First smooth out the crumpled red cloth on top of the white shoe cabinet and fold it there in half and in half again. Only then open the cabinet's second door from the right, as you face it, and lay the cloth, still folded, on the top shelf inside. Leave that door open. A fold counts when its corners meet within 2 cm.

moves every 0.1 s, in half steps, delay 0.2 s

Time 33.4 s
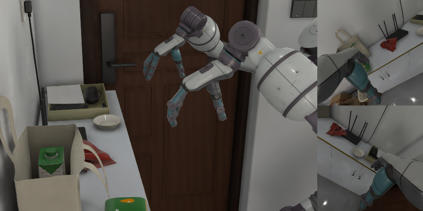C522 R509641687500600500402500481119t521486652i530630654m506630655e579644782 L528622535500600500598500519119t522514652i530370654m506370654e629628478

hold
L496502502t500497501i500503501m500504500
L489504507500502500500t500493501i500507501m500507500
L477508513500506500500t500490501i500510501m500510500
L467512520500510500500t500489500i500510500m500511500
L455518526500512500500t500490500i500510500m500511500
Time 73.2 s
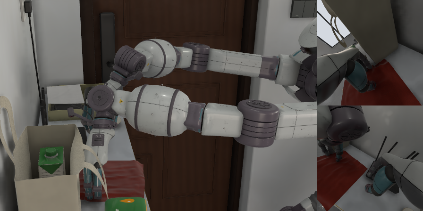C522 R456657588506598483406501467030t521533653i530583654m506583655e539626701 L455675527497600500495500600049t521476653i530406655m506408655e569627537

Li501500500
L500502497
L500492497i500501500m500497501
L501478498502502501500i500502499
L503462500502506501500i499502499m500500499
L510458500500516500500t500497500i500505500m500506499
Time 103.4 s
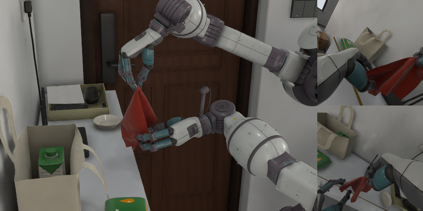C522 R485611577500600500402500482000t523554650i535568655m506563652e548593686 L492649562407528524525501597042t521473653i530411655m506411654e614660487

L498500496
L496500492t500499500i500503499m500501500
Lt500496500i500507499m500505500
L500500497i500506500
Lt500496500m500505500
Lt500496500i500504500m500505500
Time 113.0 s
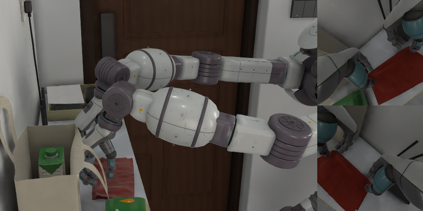C522 R453663569521598507408522468028t521534654i530582655m506582654e545622655 L461664527523597501597477502027t521466653i530418654m506418654e583629514

R537466559491488518500 L522484524503530512500
R543468566489488517500 L526490522503532512500e527510465
R543466566489488517500m500501500 L526488525504534511500
R543466566491488518500 L525488527506534512500
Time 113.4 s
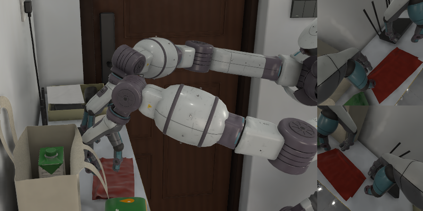C522 R460656580508600503409508460042t521527654i530589655m506589655e540619682 L465659531515599498597485482035t521470653i530414654m506414654e588630508

R544468567491486518500 L524490524506534512500
R542470563491486515500 L524490524506532512500
R539472561491488515500 L523490523505530509500
R530478546493492512500 L518492516505524506500
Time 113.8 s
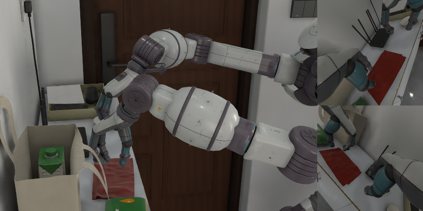C522 R468648594493600496413492451043t521526653i530589655m506590655e541619710 L469657537505600498590495457036t521470653i530414654m506413654e593633502

R520486530495494506500 L510496510502516504500
R510496513499496502500 L505500504
R502500504 L500502500502502501500
hold
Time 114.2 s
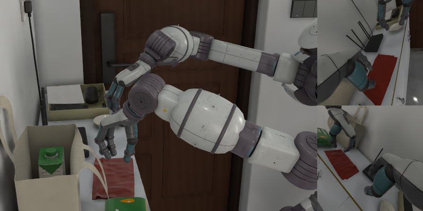C522 R474644603485598490417482447043t521526653i530589655m506590655e545620727 L473655540500600499583500444036t521470653i530414654m506413654e595636500

hold
R499504494500506500500i500501500m500501500 L502496497501502498500
R497510485501510498500t500496500i500504500m500504500 L503496492501504498500
R495518471501516496500t500493500i500508500m500507500 L508494483500506500500e504492495
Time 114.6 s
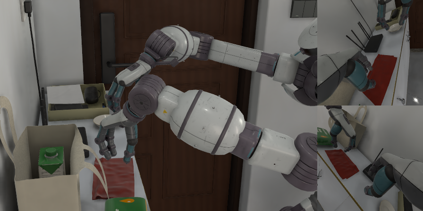C522 R474644603485598491417483447043t521526653i530589655m506590655e545620728 L473655540499600500582501443036t521470653i530414654m506413654e596636499

R492524461501524496500t501490500i500510500m500510500 L510494475500510500500e508490493
R493528457502528494500t501489500i500511500m500511500 L511490473500510500500
R493526454502530494500t500489500i500511500m500511500 L511490473500510500500
R493528454502530494500t500491500i500508500m500508500 L512488474500512500500
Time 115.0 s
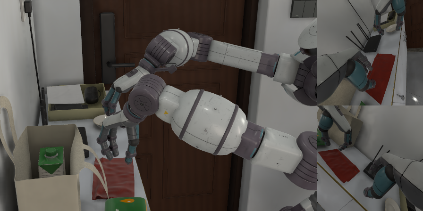C522 R473648596487599493410486460060t521518654i530598655m506598655e543619720 L474653536500600500579501439036t521470653i530414654m506413654e597635499

R493528454501530496500 L511490473500512497500
R493528454501530496500 L511490473500512497500
R493528454502530494500 L512490474500512500500
R493528454502528494500 L514490473500512500500
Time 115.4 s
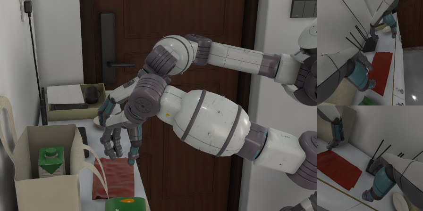C522 R471653588491599496403490479079t521508654i530608655m506608655e540619705 L477651531500600500574500433036t521470653i530414654m506413654e597634498

R493528454502528494500 L512490471500512500500
R493530457502528494500 L510490475498512499500
R493530459502526497500 L510490477498510499500
R493532467501520498500 L508492483501508498500
